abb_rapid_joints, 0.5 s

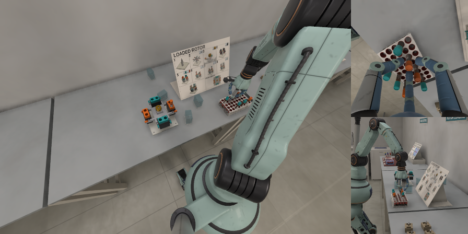R joints 47 25 108 8 43 7, 315 -344 102, 0 0 -100, 51 -86 0, 28, tips 0 -22 147, 19 11 147, -19 11 146. Torso joints 291. Base. Camera 32 182 665, 45 -21 -87, -42 -91 0
MoveAbsJ [46.8,25.3,107.7,7.6,42.6,7.3], vmax, fine, tool0;
g_MoveTo 28.1;
Set_thumb [0.0,-21.6,146.9];
Set_index [19.4,11.3,146.9];
Set_middle [-19.3,10.6,146.3];
Set_torso [291.0];
Set_base [0.0,0.0,0.0];

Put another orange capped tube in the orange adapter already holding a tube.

MoveAbsJ [46.8,25.3,107.7,7.6,42.6,7.2], vmax, fine, tool0;
g_MoveTo 10.9;
Set_thumb [0.0,-12.2,146.0];
Set_index [11.4,6.5,146.1];
Set_middle [-10.9,6.0,146.4];
Set_base [-0.1,0.0,0.0];
